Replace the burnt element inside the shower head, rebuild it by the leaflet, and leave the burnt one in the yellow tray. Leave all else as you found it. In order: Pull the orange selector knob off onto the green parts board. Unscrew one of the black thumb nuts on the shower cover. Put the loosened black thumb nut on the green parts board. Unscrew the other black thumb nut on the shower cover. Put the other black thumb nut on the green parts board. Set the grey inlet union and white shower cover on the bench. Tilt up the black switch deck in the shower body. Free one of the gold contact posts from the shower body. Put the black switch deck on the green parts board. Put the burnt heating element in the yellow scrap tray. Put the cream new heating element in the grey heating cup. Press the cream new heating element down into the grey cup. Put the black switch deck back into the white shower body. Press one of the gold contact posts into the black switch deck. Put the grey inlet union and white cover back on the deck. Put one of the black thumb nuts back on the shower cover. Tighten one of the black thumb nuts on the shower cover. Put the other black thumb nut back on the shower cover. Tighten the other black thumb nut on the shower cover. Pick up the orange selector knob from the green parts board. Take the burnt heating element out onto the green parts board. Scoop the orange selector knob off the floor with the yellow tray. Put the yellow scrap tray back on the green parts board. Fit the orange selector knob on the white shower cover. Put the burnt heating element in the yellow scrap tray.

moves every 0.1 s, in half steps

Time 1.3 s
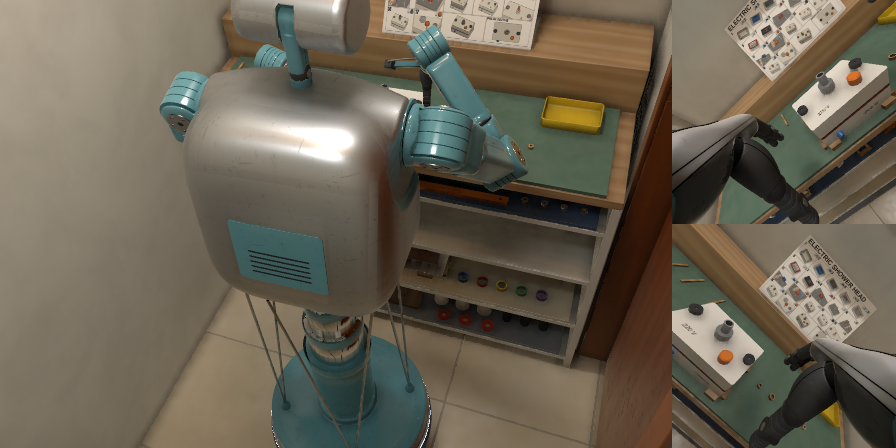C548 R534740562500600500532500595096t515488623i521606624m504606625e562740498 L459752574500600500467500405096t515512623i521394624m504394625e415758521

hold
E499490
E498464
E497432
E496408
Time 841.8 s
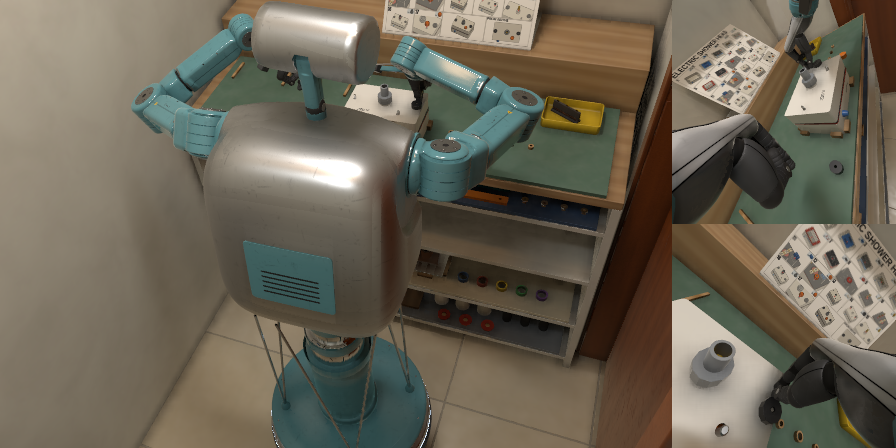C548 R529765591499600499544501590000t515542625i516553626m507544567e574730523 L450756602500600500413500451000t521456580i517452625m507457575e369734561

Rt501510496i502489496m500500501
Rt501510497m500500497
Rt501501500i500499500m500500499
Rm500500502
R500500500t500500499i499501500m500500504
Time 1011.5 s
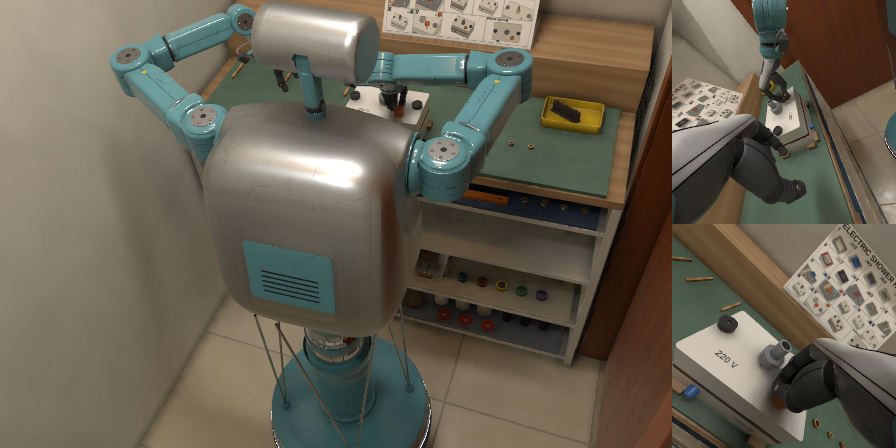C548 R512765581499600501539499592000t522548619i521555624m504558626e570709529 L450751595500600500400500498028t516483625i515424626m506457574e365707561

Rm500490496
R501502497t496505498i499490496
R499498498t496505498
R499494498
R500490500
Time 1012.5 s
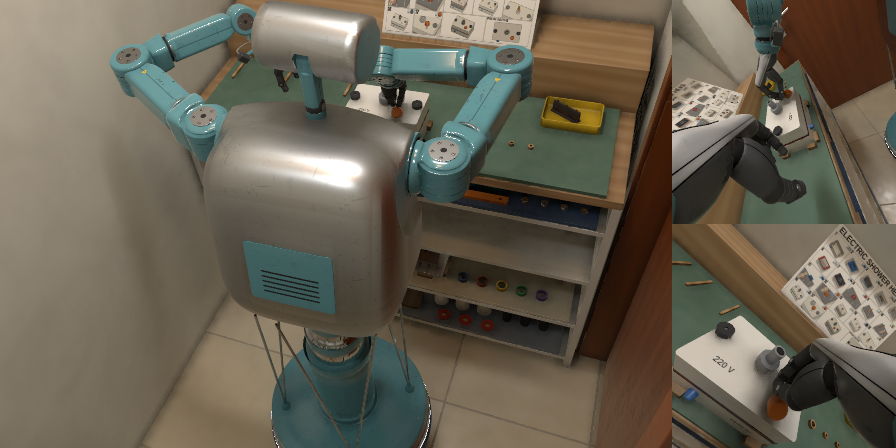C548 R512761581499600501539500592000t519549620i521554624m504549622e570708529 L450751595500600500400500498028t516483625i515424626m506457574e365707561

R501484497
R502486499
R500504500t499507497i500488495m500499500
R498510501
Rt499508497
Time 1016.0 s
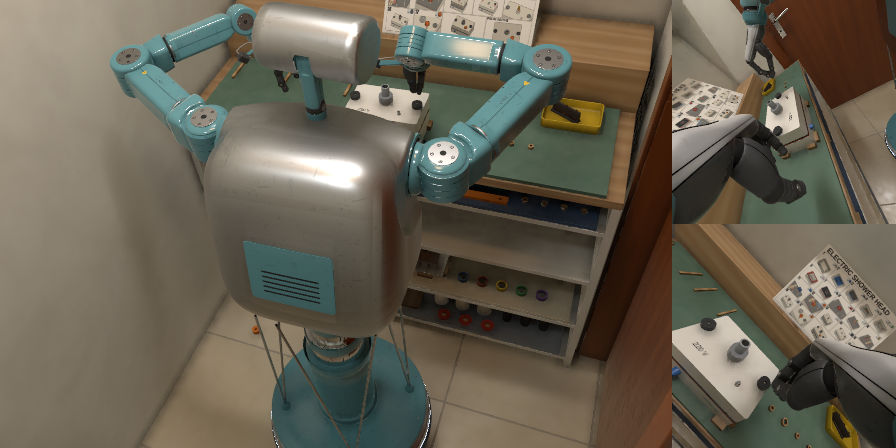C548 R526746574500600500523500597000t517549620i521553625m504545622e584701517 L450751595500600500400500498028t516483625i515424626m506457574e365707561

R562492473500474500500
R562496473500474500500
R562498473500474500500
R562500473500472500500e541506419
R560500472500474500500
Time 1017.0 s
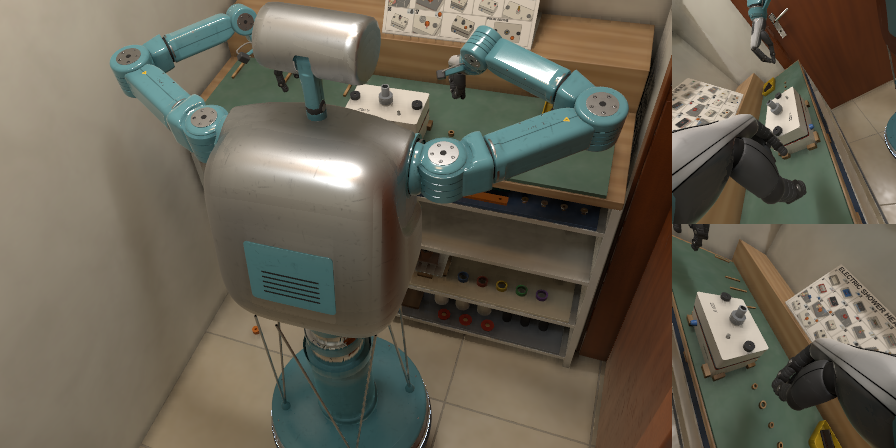C548 R549745564499600500489500599000t517549620i521553625m504545622e602705486 L450751595500600500400500498028t516483625i515424626m506457574e365707562

hold
hold
E498501
E483513
E454534
E419561
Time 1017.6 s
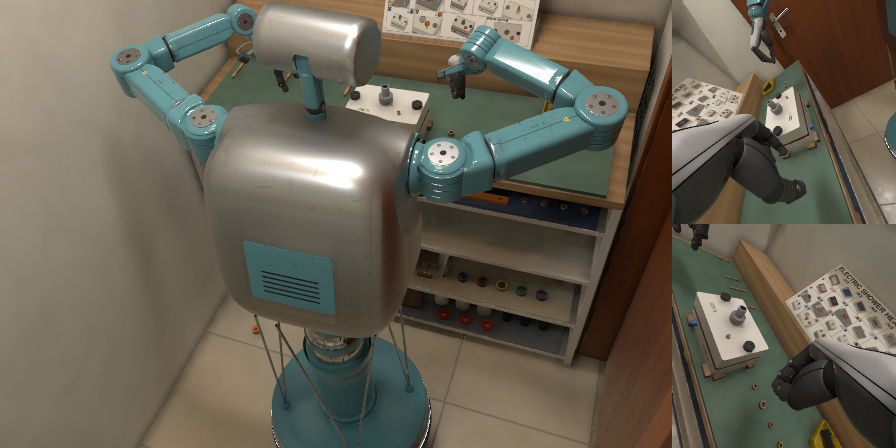C548 R549745564499600500489500599000t517549620i521553625m504545622e602705486 L450751595500600500400500498028t516483625i515424626m506457574e365707562

E390583
E374595
E373596
E388584
E418562
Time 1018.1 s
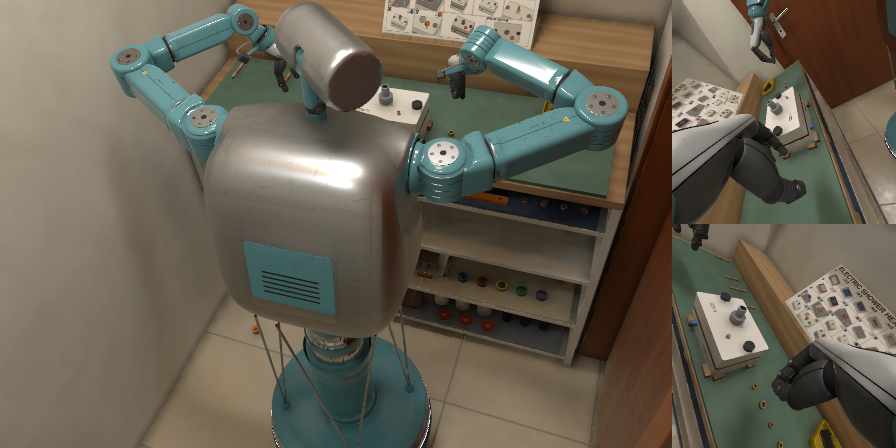C548 R549745564499600500489500599000t517549620i521553625m504545622e602705486 L450751595500600500400500498028t516483625i515424626m506457574e365707562

hold
hold
hold
hold
hold
hold
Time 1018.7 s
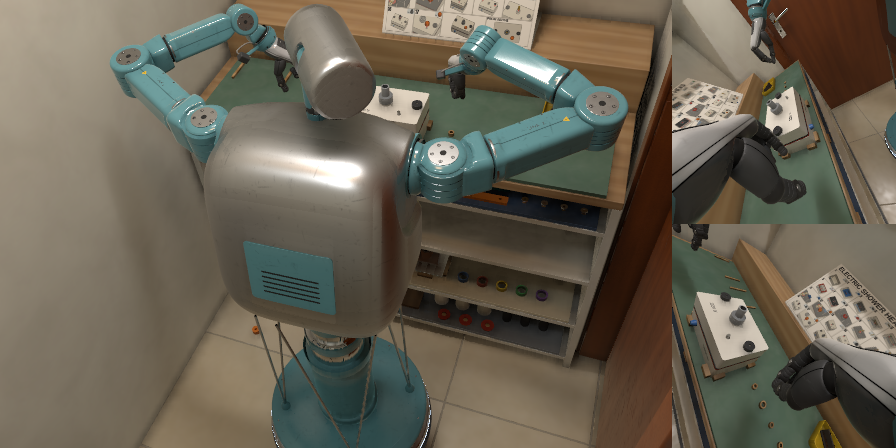C548 R549745564499600500489500599000t517549620i521553625m504545622e602705486 L450751595500600500400500498028t516483625i515424626m506457574e365707562

hold
R501500496501494498500t500507497i499489495m500501500 L499498498500504500500
R503502490501486498500t499493502i499501499m500512503 L498498493500510500500
R504502485500476500500t498475504i500518501m499526504 L493498490500516500500
R507500483499470502500t498466504i500524501m499528503 L491498489500520500500
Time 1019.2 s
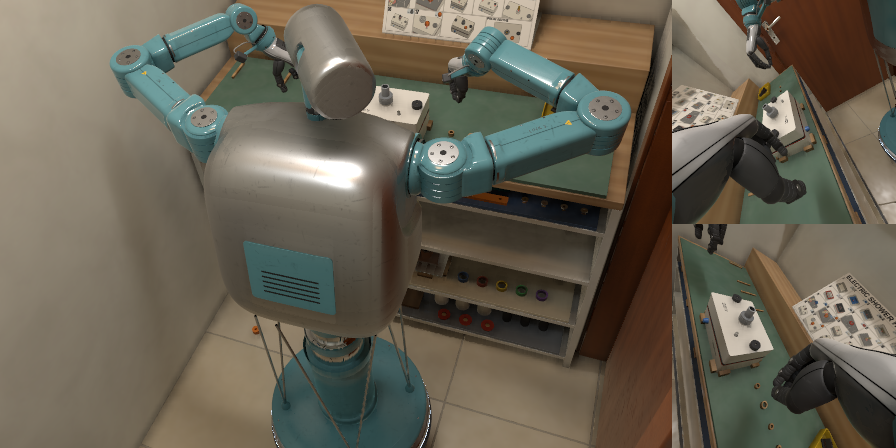C548 R550745562500600500477500597009t516537623i521561625m504562626e602706483 L449751594500600500400500506028t516483625i515424626m506457574e365707561

R507498483500468500500i500523500m500519500 L491496489500522500500
R507498483500468500500m501513499 L491496489500522500500
R507500483500466500500 L491496487500522500500
R507500481500466500500m500504500 L491496487500522500500
R507500481500466500500 L491496489500522500500
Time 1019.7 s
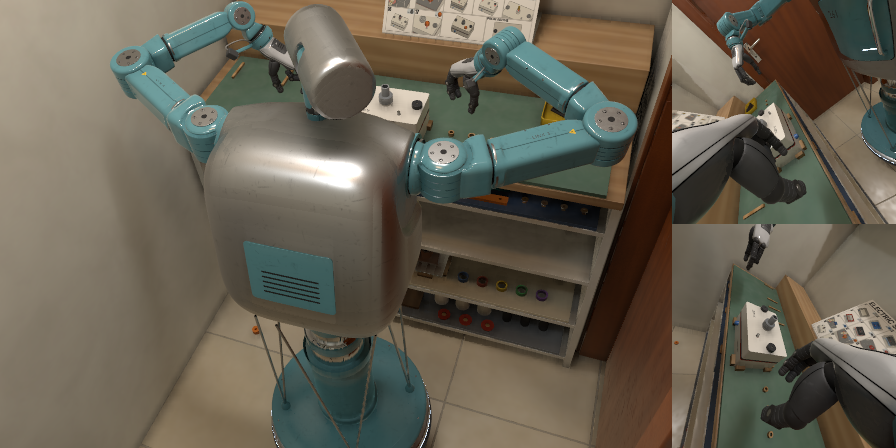C548 R551745557500600500449500586049t515515625i521579625m504579625e604707477 L447750590500600500403500526028t516483625i515424626m506457574e365708562

R507498483500468500500e502498486 L491496489500522500500e505494504
R505498483500468500500 L493498490500522500500
R505498483500466500500 L493498490500522500500
R507500481498466499500 L491498489498522501500
R507500481498466499500 L491496489499522502500
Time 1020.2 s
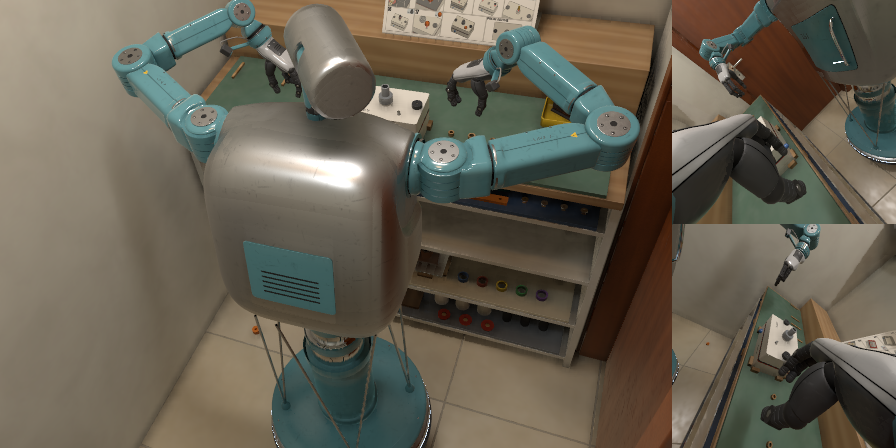C548 R553744552500600500426500567050t515515625i521579625m504579625e604708475 L445749588500600500410500545028t516483625i515424626m506457574e366707562

R507500481500468500500 L493496490500522500500
R507500481500468500500 L493496488500522500500
R508500479498466499500 L491496487500522500500
R507500481498466499500 L489496487500522500500
R505500481500468500500 L489498488500522500500
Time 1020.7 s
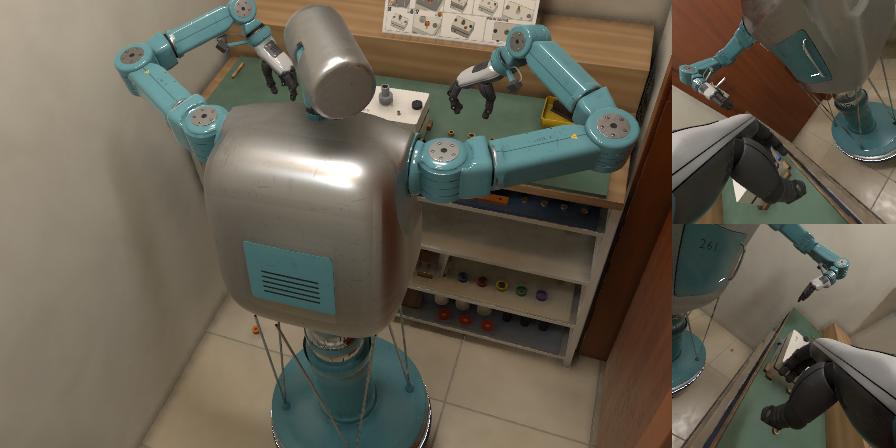C548 R555744547500600500409500542049t515515625i521579625m504579625e604709475 L442748584500600500421500561028t516483625i515424626m506457574e367708563

R504502480500468500500 L491498489500522500500
R504500480500466500500 L491496489500522500500
R503498482498466499500e499494510 L493494490499522502500
R505498483498468499500 L493496490499522502500e507492504
R505500483500470500500 L492496491500520500500
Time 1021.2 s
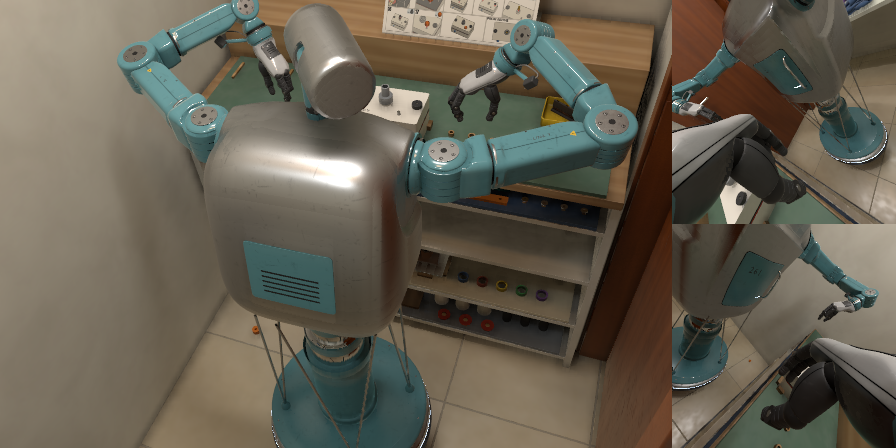C548 R556744542500600500401500514049t515515625i521579625m504579625e604708477 L440747582500600500435500576028t516483625i515424626m506457574e369707565

R504500485500474500500 L492496491500518500500
R503500488500480500500 L494500492500514500500
R502500494500488500500 L497500497
hold
hold
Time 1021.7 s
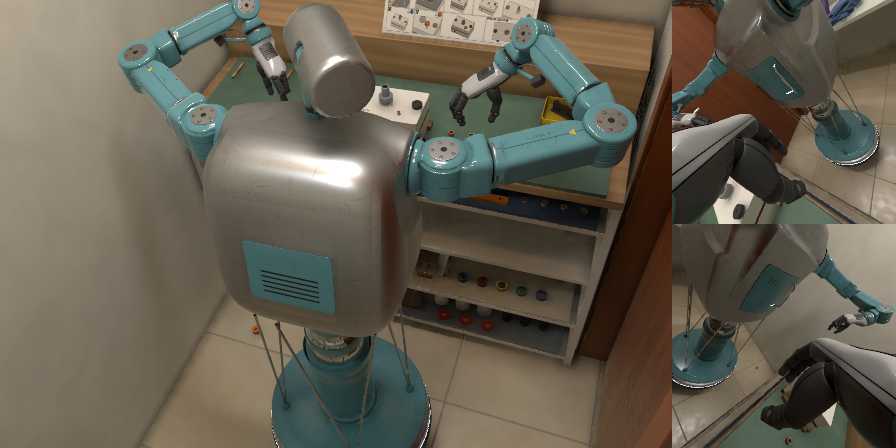C548 R557744540500600500400500501049t515515625i521579625m504579625e604708478 L439747580500600500441500581028t516483625i515424626m506457574e369707565

hold
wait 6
E505493
E523471
E550438
E575408
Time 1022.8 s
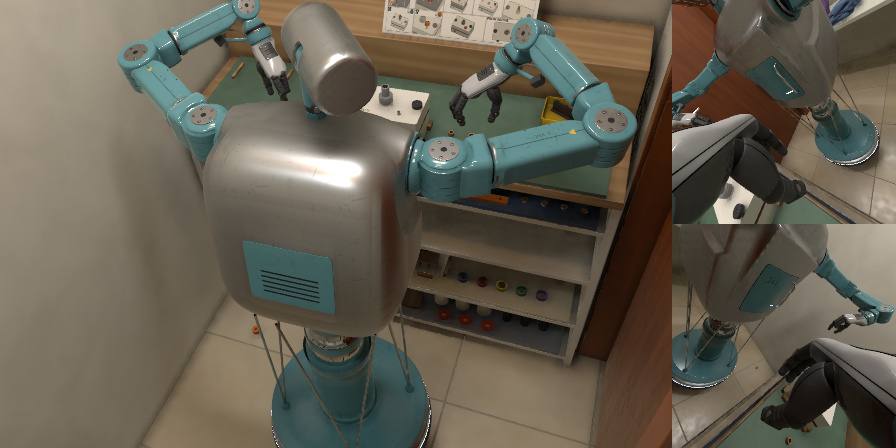C548 R557744540500600500400500502049t515515625i521579625m504579625e604708478 L439747580500600500441500581028t516483625i515424626m506457574e369707565

E589390
E588392
E571412
E544446
hold
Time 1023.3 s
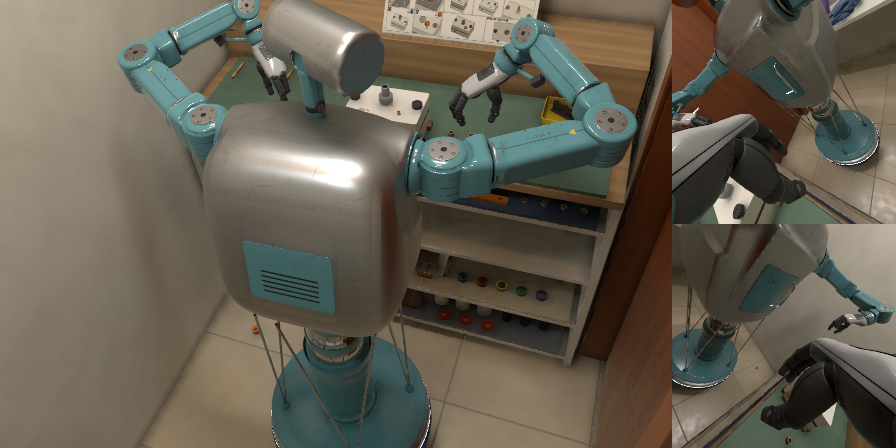C548 R557744540500600500400500502049t515515625i521579625m504579625e604708478 L439747580500600500441500581028t516483625i515424626m506457574e369707565

hold
hold
hold
hold
hold
R507502507499508499500t500504500i500497500m500497500 L500500500500496500500
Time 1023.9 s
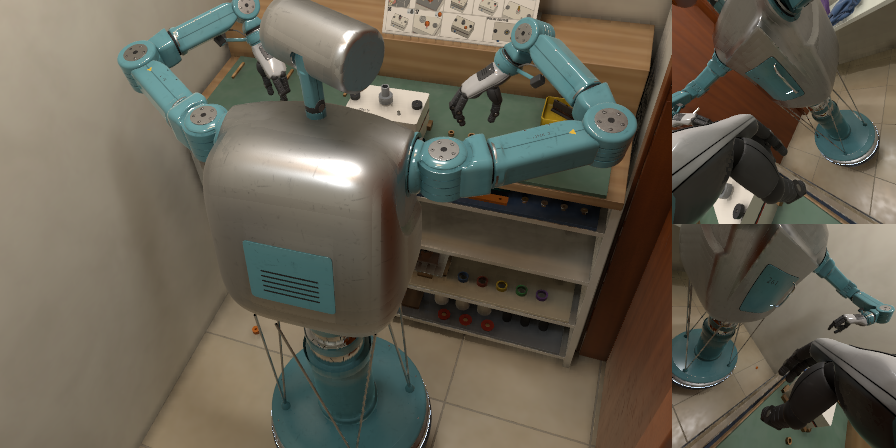C548 R557744540500600500400500502049t515515625i521579625m504579625e604708478 L439747580500600500441500581028t516483625i515424626m506457574e369707565

R513506513499516499500t500506500i500495500m500495500 L500500500500490500500
R518510521500522500500 L500500500500482500500
R521510527500528500500t500505500i500496500m500495500 L499500501500478500500
R524510530500530500500t500504500i500496500m500495500 L500500503500478500500
R525510529501532499500t500504500i500496500m500495500 L500500503500476500500
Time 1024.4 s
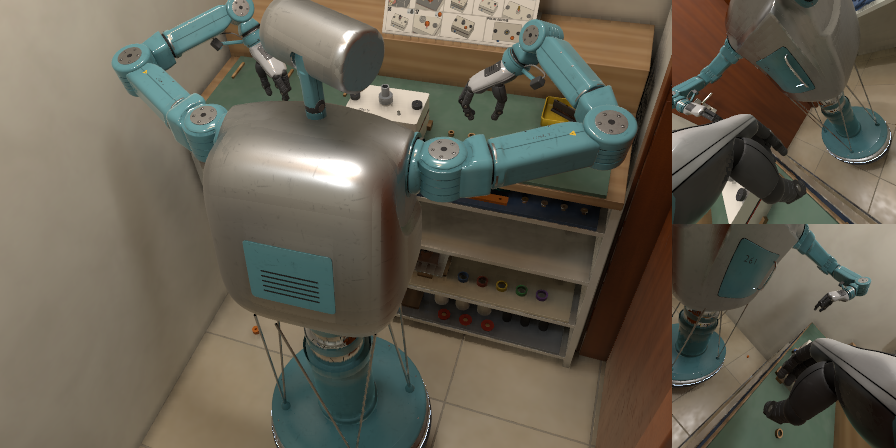C548 R562746547500600499403501525035t516522625i521573625m504572625e604709477 L439747581500600500428500569028t516483625i515424626m506457574e366707562

R524512530501532499500t499504500i500496500m500495500 L500500503500476500500
R525514531500532500500t499505500i500496500m500495500 L499500501500476500500
R525514531500532500500t500505500i500496500m500495500 L500500503499476499500
R524514530500532500500t500505500i500496500m500495500 L500502503499476499500
R524512530501532499500t500505500i500496500m500495500 L499502504500476500500
